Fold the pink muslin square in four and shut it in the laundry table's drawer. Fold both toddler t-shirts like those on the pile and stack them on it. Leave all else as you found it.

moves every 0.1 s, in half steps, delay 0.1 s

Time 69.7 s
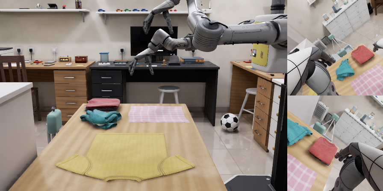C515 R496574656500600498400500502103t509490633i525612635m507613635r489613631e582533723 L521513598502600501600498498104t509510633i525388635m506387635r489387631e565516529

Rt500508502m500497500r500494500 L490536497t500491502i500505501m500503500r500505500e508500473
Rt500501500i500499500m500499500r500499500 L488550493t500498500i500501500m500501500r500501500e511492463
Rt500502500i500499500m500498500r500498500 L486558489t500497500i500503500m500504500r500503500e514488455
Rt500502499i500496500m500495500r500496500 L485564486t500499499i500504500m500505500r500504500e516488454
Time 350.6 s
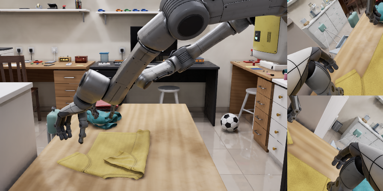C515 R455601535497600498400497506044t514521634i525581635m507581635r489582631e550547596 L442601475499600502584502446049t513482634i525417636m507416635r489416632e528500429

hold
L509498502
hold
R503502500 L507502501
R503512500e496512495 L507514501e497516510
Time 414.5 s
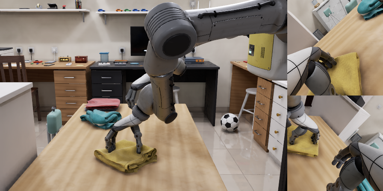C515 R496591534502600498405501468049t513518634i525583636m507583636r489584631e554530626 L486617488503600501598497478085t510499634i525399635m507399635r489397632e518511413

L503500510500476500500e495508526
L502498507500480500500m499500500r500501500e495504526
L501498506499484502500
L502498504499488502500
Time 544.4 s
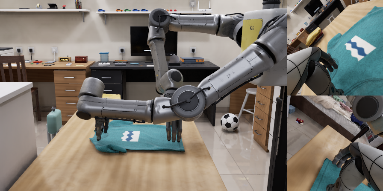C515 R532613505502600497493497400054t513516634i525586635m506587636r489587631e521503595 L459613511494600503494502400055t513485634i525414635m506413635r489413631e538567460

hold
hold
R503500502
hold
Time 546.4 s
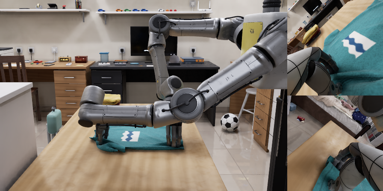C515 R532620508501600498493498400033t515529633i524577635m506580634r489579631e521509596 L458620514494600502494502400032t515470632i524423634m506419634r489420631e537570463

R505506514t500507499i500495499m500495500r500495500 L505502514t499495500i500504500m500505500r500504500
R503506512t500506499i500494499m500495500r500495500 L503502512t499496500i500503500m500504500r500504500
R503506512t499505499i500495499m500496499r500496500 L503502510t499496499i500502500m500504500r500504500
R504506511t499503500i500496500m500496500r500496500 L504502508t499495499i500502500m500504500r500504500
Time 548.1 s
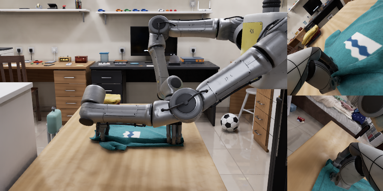C515 R533620511502600497493497400003t518545631i524562634m506565634r489563631e521511601 L459620517495600502494502400003t518455631i524438634m506435634r489437632e537570464

R502496504503500500500t499504499i500496499m500498500 L503494502t500495499m500503499r500501500
R501490506506500499500t499504499m500498500r500498500 L502488504502500501500t500495499i499504499r500502500
R504482505508500499500t499505499i500496499m500498500 L502480507503500502500t500495498i499505499
R505474506510500500500t500505498m500498500r500498500 L504474508503500502500t500494498m500503499
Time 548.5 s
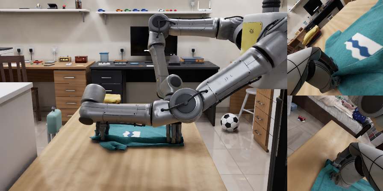C515 R533619512502600500493500400001t518545632i524562634m506563634r489561631e521508600 L459619518494600503494502400002t518455632i524437634m506436634r489439632e537570464

R504472505510500500500t500505498i499495499m500498500 L504472508505500504500t500494498
R502472507513500500500t500506498m500497500 L503472510505500504500t500494498r500501500
R503474510514500498500t500506498r500499500 L501474511508500503500t500494498i500506498
R503476512516500499500t500507498 L503474512510498503500t500494498m500503499
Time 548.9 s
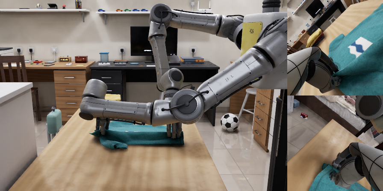C515 R533614514502600508493508401001t518544632i524561634m506562635r489560631e522497593 L459613520492599506494506400002t518455632i524438635m506437634r489440632e537571463

R505478514518500499500t500507498i499495499r500499500 L503476512513498503500t500494498
R505476514518502499500t500507498m500497499r500499500 L503474512516500505500t500493498
R505476514520500498500t500508498i500494498r500499500 L503476515519500505500t500493498
R503476515521500499500t500508497i500494498r500498500 L505476516522498504500t500493498r500501500
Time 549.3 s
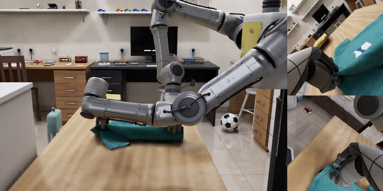C515 R534610517504598520492520402001t518544632i524561635m506561635r489558632e525485583 L459608523489598517494516401002t518455632i525438635m507437635r489440632e539572463

R503478515521500499500t500509497m500497499 L504478518522498504500t500493498i499506498e511518516
R505478514520500500500t500509497i499494498 L505480516522498504500t500493498m500504499
R503480512518500499500t500509497 L505484516520498503500t500493498
R503484512517500498500t500509497m500496499 L502484514519500502500t500493498i499507498r500501500
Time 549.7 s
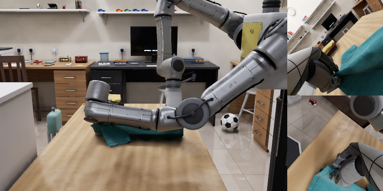C515 R534606521504594534493535406000t518544633i525560635m506561635r489557632e531473572 L459604527486594532495531405001t518455632i525438635m507437635r489441632e542577465

R501488511513500500500t500509497i499493498 L503488512514500501500t500492497
R501490508510500500500t500509497r500499500 L504490508510498503500t500492497i499508498
R504492505t500510497 L504494505t500492497m499505498r500501499
R503496502t501510496m500496498 L503496502502500501500t500492497
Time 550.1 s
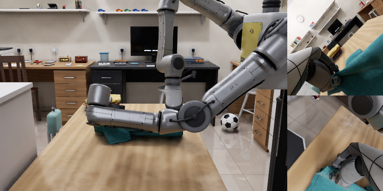C515 R534603523505590543493543410000t518544633i525560635m506560635r489556632e535468565 L459602529484590541495540409001t518455633i525438635m507437635r489442632e543579466

Rt501511496i499493497r500499500 Lt500491497r500501500
Rt501511496 Lt500491497
Rt501511496 L502498501t500491497r500501500
Rt501511496 Lt500491497
Rt501511496 Lt500491497
R502492507t501511497 L502492507t500491497
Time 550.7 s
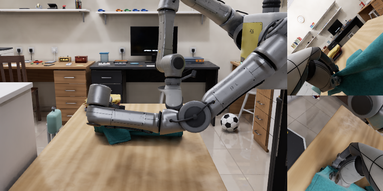C515 R534603523505590543493543410000t518544633i525560635m506560635r489556632e536467564 L459602529484590541495541409001t518455633i525438635m506438635r489443631e544579466

R503482512t501511497 L503482512t500491497
R504474518t501511496 L504474518t500491497i499508497
R504470521t501511496 L504472521t500491497
R503470525t501511496i498492498m500495498r500499500 L503470525500500503500t500491497
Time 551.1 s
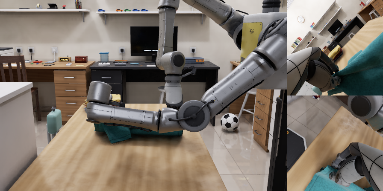C515 R534600525505590543493543410000t518544633i525560635m506561635r489556632e537465566 L459599531484590541495540409001t518455633i525438635m506438635r489443631e543578467

R503470525t501511496 L503466528t500491496
R505470526t501511496 L503468528t500491496r500501500
R505474526t501511496 L504470524500498503500t500491496
R503478525t501512496i499492497 L506476522t500491497e492492501
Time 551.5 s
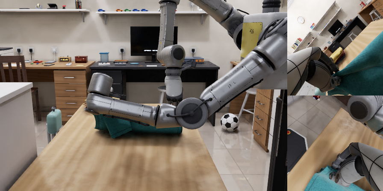C515 R535594530505590542493543410000t518544634i525560635m507560635r489555632e539459572 L459593537483590541494540409001t518456633i525439635m506438635r489443631e542577469

R503480522t501512496 L506480522t500490497e491488498
R503480522t501512496 L504482524502500501500t500490497e490488500
R504482524t501512495m500495498r500499499 L504482524t500490497e492490504
R504484524t501512495 L504482524t500491496e492488504
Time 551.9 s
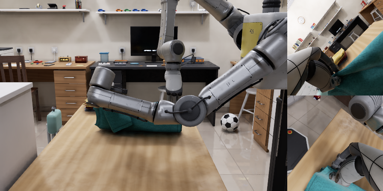C515 R535590535505590542493543410000t517544634i525559635m507560635r489555632e540455577 L460589541482590541495540409001t518456633i525439635m506438635r489444632e540576469

R503484522t501512496 L504484521500498503500t500491496e492488501
R502488520t501512496 L504488518t500491496
R503490515t501512496 L503488512t500490497
Rt501512495 L504492508t500490497
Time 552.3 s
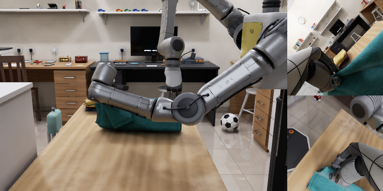C515 R535587540505590542493543410000t517544634i525559635m507560635r489554631e542452582 L460586546481589541495540409001t518456632i525439635m506438635r489444632e539574468

Rt501512495 Lt500490497
Rt501512496 Lt500491497
Rt501512496 Lt500491496
Rt501512496 Lt500491496
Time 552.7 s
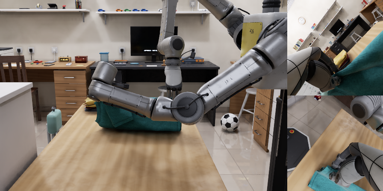C515 R535586540505590543493543410000t517544633i525559635m507560635r489554631e542451582 L460585547481589541495541409001t518456633i525439635m506438635r489444632e539574469

Rt501512496 Lt500491496
Rt501512496 Lt500490497
R504498501t501512495 Lt500490497
Rt501512495 Lt500490497
Rt501512496 Lt500490497
Rt501512496 Lt500491496
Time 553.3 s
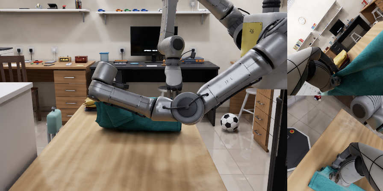C515 R535586540505590543493543410000t517544634i525559635m507560635r489554631e542451582 L461585547481589541495541409001t518455633i525439635m506438635r489444632e539574469

Rt501512496 Lt500491496
Rt501512496e493508509 Lt500491496
R503498500t501512496e489514517 Lt500490497
Rt501512496e487516520 Lt500490497
Rt501512495e484518523 Lt500490497
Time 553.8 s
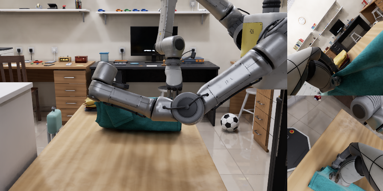C515 R536586540505590543493543410000t517544634i525559635m507560635r489554631e542452584 L461585547481589541495541409001t518456633i525439635m506438635r489444632e539574469

Rt501512495e482520529 Lt500490497
Rt501512495e480526535 Lt500491496
Rt501512496e480530542 L502498501t500491496
Rt501512496e477538548 Lt500491496
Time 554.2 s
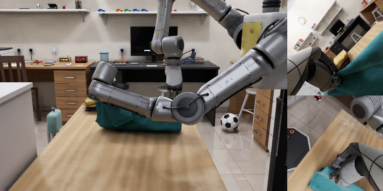C515 R535586540505590542493543410000t517543633i525559635m507560635r489554631e539455589 L461585547481589541495541409001t518456633i525439635m506438635r489444632e539574469

Rt501512496e475544554 Lt500490497
R501502496503500500500t501512496e479538534 L502502497t500490497
R502508491t501512496 L503508490502500501500t500490497
R502512484506500499500t501512496 L501514483504500501500t500490496
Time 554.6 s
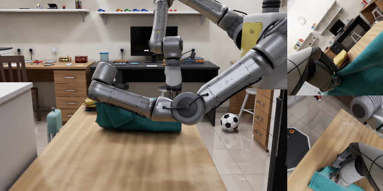C515 R535587540505590543493543410000t517544634i525559635m507560635r489554631e535462597 L460586546481589541495541409001t518456633i525439635m506438635r489444632e539574469

R502516478t501512496 L502516478506500502500t500491496
R502518478504500501500t501512495 L502518478506498502500t500491496
R500520480506498499500t501512495 L502518478506498502500t500490497
R500516477506498499500t501512495 L500514477506500502500t500490497
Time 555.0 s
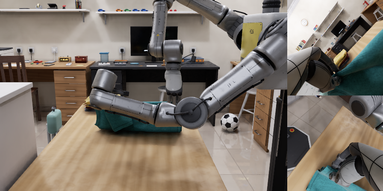C515 R535590536505588547493547412000t517544634i525559635m507560635r489554631e533464591 L460590542479587544495545411001t518456632i525439635m506438635r489444632e542577467

R500514477504500501500t501512496 L501512476504500501500t500490497
R500510474504500501500t501512496 L502510474504498501500t500491496
R501510473506500499500t501512496 L502508471506498502500t500491496
R502510471506500499500t501512496 L501508470506500502500t500491496
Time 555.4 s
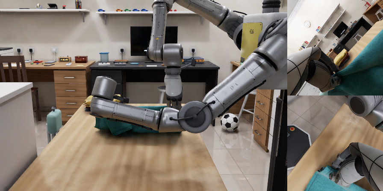C515 R534594531506586550494550414000t517543634i525559635m507560635r489554631e532467583 L460592537478585548495548412001t518456633i525439635m506438635r489444632e544580465

R501510470504500501500t501512496 L499510472506500502500t500490497
R501512470504500501500t501512496 L500512474504500501500t500490497
R501512473507500501500t501512495 L501512473506500499500t500490497
R500514474t501512495 L501514473506500499500t500490497
